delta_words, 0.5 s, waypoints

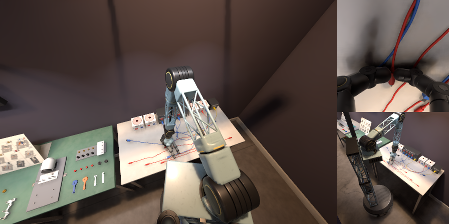R -20 1089 411, -9 99 -14, 73 -4 -68, 3, tips 0 -15 157, 30 126 156, 0 11 160, -30 126 156. Base. Head 6 53. Camera 1993, 0 80 61, 100 0 0

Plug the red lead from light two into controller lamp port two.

R up 14 away 3 cw 3 close 3t500517490i500500500m500472480r500500500 B500500500
